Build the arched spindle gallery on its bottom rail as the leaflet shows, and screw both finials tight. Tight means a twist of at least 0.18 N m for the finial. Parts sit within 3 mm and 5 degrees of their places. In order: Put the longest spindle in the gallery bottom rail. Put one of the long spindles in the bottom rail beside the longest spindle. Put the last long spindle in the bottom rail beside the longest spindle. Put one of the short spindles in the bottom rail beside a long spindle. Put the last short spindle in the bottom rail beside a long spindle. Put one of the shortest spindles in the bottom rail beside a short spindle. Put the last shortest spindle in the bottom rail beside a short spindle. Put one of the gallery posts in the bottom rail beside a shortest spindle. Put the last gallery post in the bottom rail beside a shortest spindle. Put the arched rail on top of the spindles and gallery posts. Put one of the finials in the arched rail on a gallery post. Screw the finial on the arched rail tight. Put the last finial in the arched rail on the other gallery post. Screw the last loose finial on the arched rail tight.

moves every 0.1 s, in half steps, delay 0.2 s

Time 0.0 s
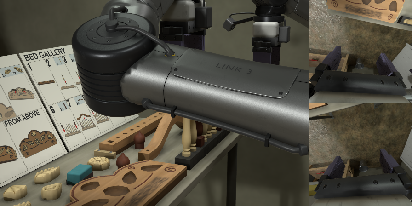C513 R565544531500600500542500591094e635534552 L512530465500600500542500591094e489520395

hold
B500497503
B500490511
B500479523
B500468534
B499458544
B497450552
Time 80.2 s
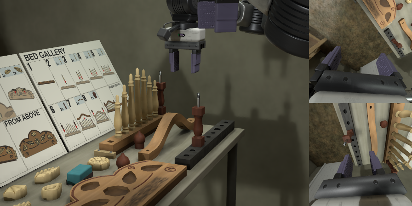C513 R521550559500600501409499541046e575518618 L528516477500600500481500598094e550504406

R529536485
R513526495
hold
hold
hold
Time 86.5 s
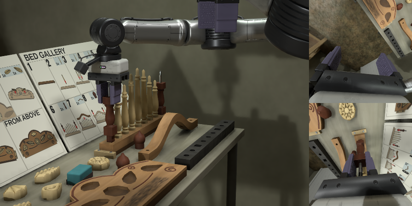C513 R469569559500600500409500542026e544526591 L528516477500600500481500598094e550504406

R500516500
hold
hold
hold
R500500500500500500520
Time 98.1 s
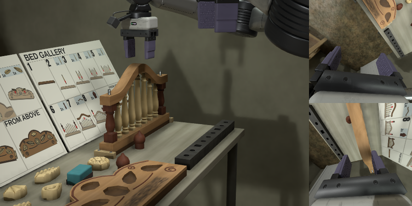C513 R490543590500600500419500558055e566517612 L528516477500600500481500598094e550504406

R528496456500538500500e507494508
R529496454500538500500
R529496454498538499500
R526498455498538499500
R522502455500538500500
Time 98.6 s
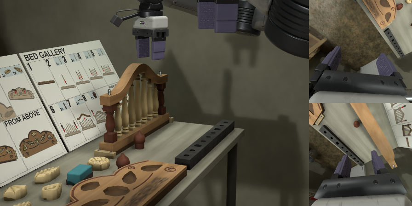C513 R498542578499600500444499583055e568517614 L528516477500600500481500598094e550504406

R518506453500540500504
R511512450498540499500
R503518448498538499500
R492524447500538500497
R483532447500538500500
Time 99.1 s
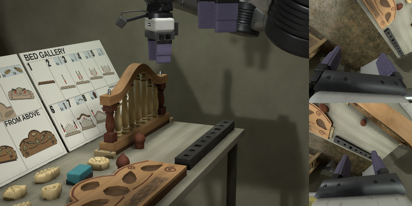C513 R502544565500600500477500597059e565518612 L528516477500600500481500598094e550504406

R476542444500538500500
R468548442500538500500e459512465
R463552442500538500500
R461552443500538500500
R461554442500538500500
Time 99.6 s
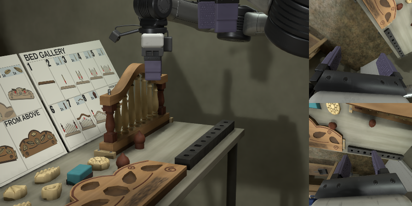C513 R496554550500600500512500599056e554522603 L528516477500600500481500598094e550504406

R461554442500538500500
R461552442499538502500
R461552442499538502500
R461554443500536500500
R465558448500534500500
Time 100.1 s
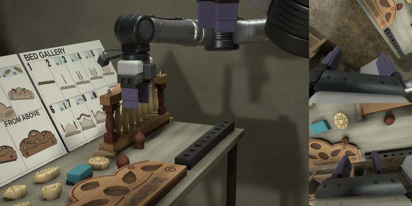C513 R485568535500600500546500589056e543529589 L528516477500600500481500598094e550504406

R474560461499526502500
R484562477499516502500
R492554489
R497540496502502501500e499510493
R500520500
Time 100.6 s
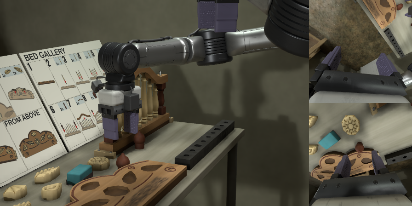C513 R478584524500600500566500575056e539537579 L528516477500600500481500598094e550504406

R500506500
hold
R500500500
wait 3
R500520500
R500540500
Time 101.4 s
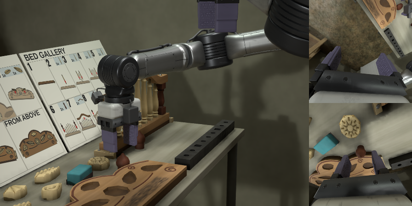C513 R478588524500600500566500575056e538537579 L528516477500600500481500598094e550504406

R500554500
R500552500
R500544500
R500530500
R500516500
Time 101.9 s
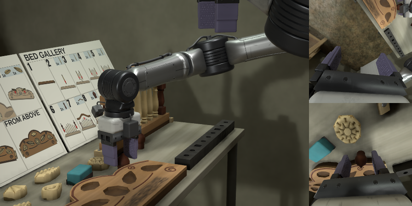C513 R478599524500600500566500575056e539542577 L528516477500600500481500598094e550504406

hold
hold
R500500500500500500460
R500500500500500500460
R500500500500500500460
R500500500500500500460
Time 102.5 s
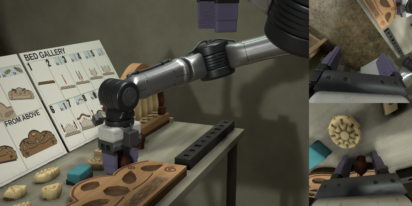C513 R478602524500600500566500575056e539543577 L528516477500600500481500598094e550504406

R500500500500500500460
R500500500500500500465
hold
hold
R500496500
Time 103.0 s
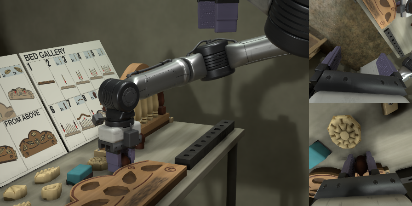C513 R478602524500600500566500575030e539543577 L528516477500600500481500598094e550504406

R497474501500498500500
R497450501500496500500
R497432505500494500500
R497424510500488500500e498458517
R499422520498480499500
R501424529498472499500
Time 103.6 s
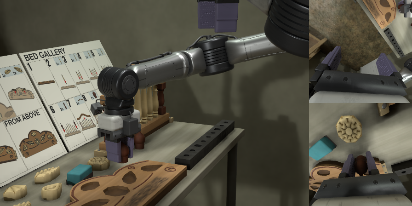C513 R478591525500600500563500577030e539537579 L528516477500600500481500598094e550504406

R504434538500468500500
R505442540501464498500
R506446543501462498500
R504446542500462500500
R504446542500464500500
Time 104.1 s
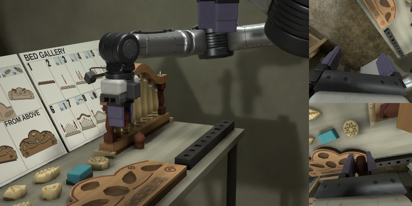C513 R479573534500600500539500592030e542529587 L528516477500600500481500598094e550504406

R506446543500464500500
R506446543500464500500
R504448542500462500500
R496452540500464500500
R487458540500464500500
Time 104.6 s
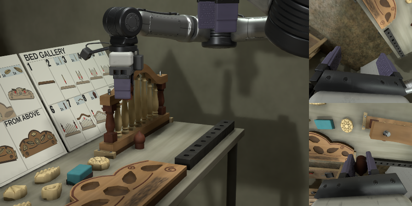C513 R480558545500600500505500600030e546523593 L528516477500600500481500598094e550504406

R469472541501464498500
R453488537500464500500
R449502529502470501500e479488474
R454512522502476501500
R469522514500486500500
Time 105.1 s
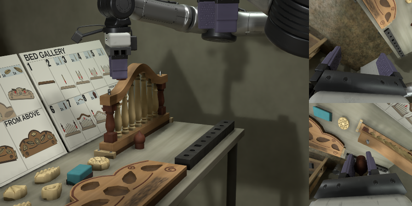C513 R473551556500600499472501596030e544519591 L528516477500600500481500598094e550504406

R486526506500494500500
R497518501
R498506499
hold
hold
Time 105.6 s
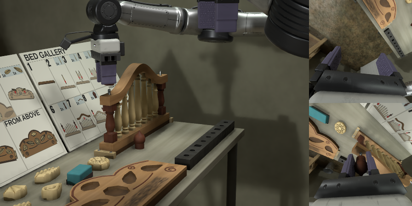C513 R467555558501600500464500593030e542520589 L528516477500600500481500598094e550504406

hold
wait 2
R500502500
R500506500
R500510500
R500514500
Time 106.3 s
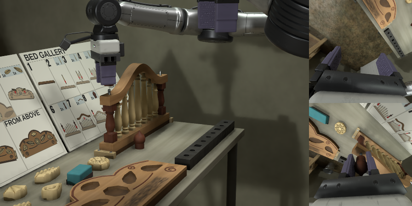C513 R467556558500600500464500593030e542520588 L528516477500600500481500598094e550504406

R500516500
R502516501
R500514500
R500512500
R500508500
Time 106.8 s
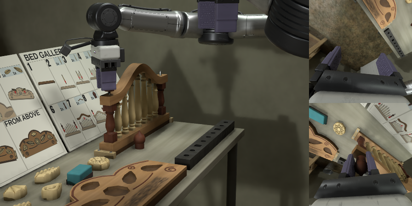C513 R467560558500600500464500593030e542522589 L528516477500600500481500598094e550504406

hold
hold
R501504498500500500514
hold
hold
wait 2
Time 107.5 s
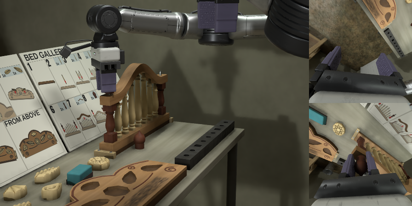C513 R467560558500600500464500593031e542522589 L528516477500600500481500598094e550504406

hold
R504498502
R511496505
R511496505500476500500
R507498503500432500500
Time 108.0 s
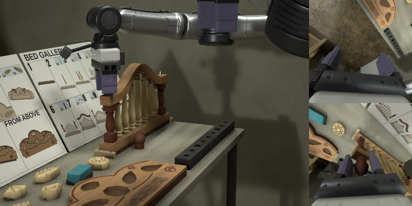C513 R468561558500600500464500593044e543522590 L528515477500600500481500598094e550504406

R502498501500400500500e503494504
R500500500500390500500
R498500499500390500500
R500500500500390500500
R501498498498390499500e502496501
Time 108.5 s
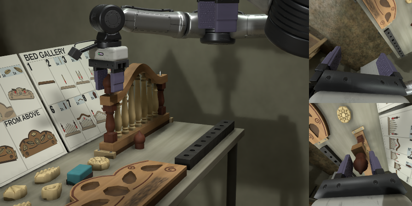C513 R469560559500600500411500545044e544522591 L528516477500600500481500598094e550504406

R500500500498392499500
R498500499499390502500
R500502500499390502500e499496502
R500500500500390500500
R500498500500390500500
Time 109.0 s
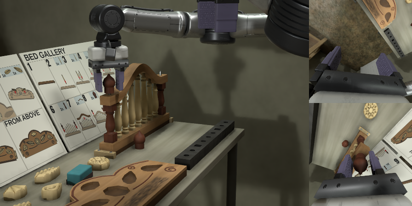C513 R469560559500600500415500448044e544521591 L528516477500600500481500598094e550504406

R500498500500390500500
R500500500500390500500e502496501
R500502500500414500500 Le500504500
R500500500500458500500e498498499
hold
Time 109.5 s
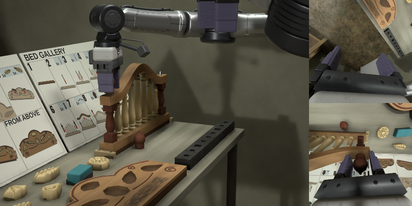C513 R469560559500600500498500400044e544521591 L528515477500600500481500598094e550504406

hold
R500502500500500500460
R500500500500500500460
R500500500500500500460
hold
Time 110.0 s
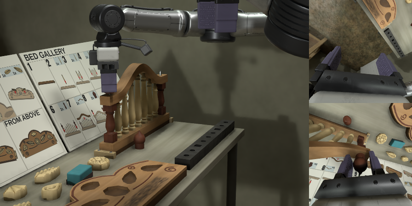C513 R469560559500600500508500400044e544521591 L528516477500600500481500598094e550504406

R500500500500500500460
R500500500500500500467
hold
hold
R500500500500526500500
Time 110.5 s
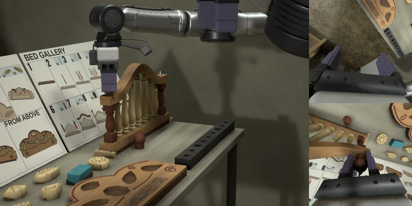C513 R469560559500600500508500400031e544521591 L528516477500600500481500598094e550504406

R500500500500570500500
R500500500500602500500e498500499
R500500500500612500500
R500500500500612500500
R500500500500614500500e498500499
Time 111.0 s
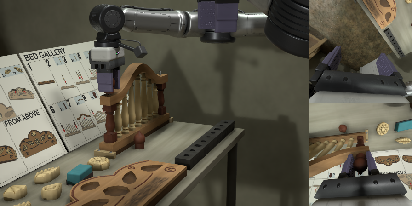C513 R469560559500600500447500416030e544521591 L528516477500600500481500598094e550504406

R500500500500612500500
R500500500500612500500
R500500500501614498500e502498501
R500500500501614498500
R502500501501614498500
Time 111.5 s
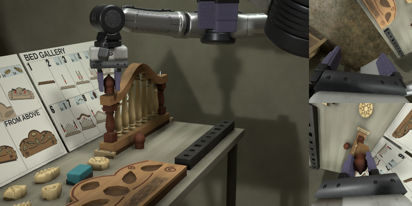C513 R469560559500600500400500504030e544521591 L528516477500600500481500598094e550504406

R503500499500612500500
R500500500501614498500
R500500500501614498500
R500500500501614498500e501500498
R502500501500612500500
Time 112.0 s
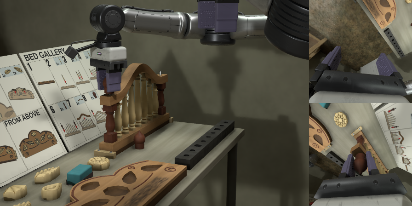C513 R469560559500600500454500589030e544523590 L528515477500600500481500598094e550504406

R500500500500612500500
R500500500500614500500e498500499
R500500500500614500500
R500500500500614500500
R501500498500612500500
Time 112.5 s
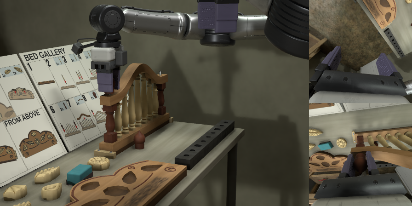C513 R469560559500600500553500585030e544523590 L528516477500600500481500598094e550504406

R501500498500612500500e498500499
R500502500500614500500
R500502500500614500500
R500502500500614500500
R503502499500612500500e499498502
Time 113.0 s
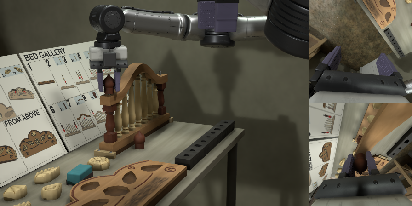C513 R469560559500600500600500496030e544524590 L528516477500600500481500598094e550504406

R502500501500588500500
R502500501500544500500
hold
hold
R500500500501500498514
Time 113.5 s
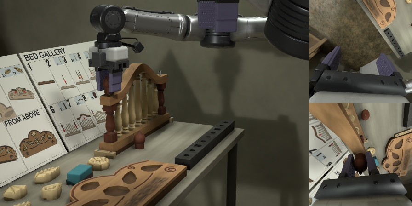C513 R469560559499600500580501440030e544524591 L528515477500600500481500598094e550505406

hold
hold
hold
hold
hold
R500500500500492500500
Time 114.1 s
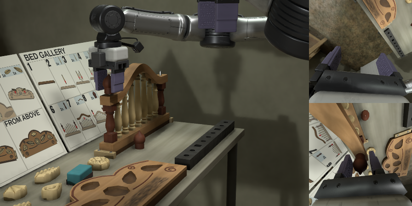C513 R469560559500600500580500440044e544524590 L528516477500600500481500598094e550505406

R500500500500454500500
R500500500498412499500
R500500500498392499500
R500500500500388500500
R500500500500388500500e500494500
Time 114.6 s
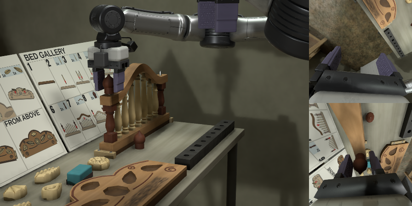C513 R469560559500600500598500479044e543524590 L528516477500600500481500598094e550505406

R500500500500386500500
R500500500500386500500
R500502500500386500500
R500500500498386499500e503490504
R500500500498388499500
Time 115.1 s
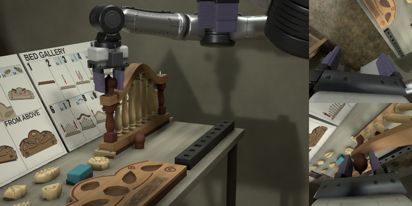C513 R469560559500600500567500574044e544524590 L528516477500600500481500598094e550504406

R500498500500388500500
R500500500500386500500
R500502500500386500500
R500500500500388500500e498494499
R500498500500388500500
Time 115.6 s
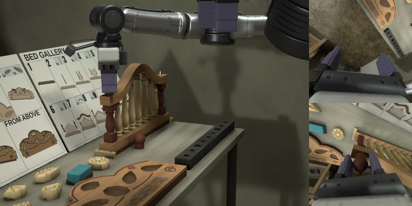C513 R469560559500600500469500595044e544523591 L528515477500600500481500598094e550505406

R498500499500388500500
R500502500500386500500
R501500498498386499500e500496500
R500500500498388499500
R500498500500388500500
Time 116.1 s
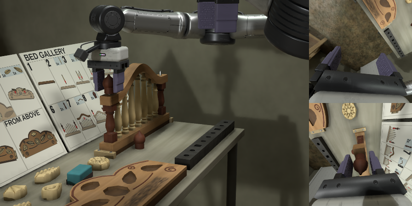C513 R469560559500600500402500521044e544522591 L528516477500600500481500598094e550504406

R500500500500388500500
R500500500500386500500e502494501
R500500500499388502500
R500500500499388502500
R500502500500386500500
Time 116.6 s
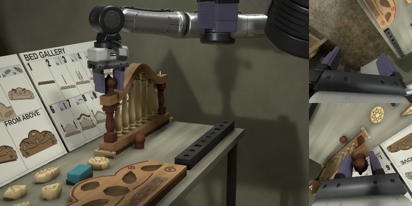C513 R469560559500600500425500434044e544521591 L528516477500600500481500598094e550504406

R500500500500394500500e498496499
R500500500500434500500
R499500502500476500500
R500500500
R500500500500500500460
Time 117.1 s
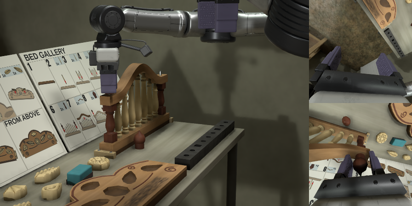C513 R469560559500600500507500400044e544521591 L528516477500600500481500598094e550504406

R500498500500500500460
R500498500500500500460
R500500500500500500460
hold
hold
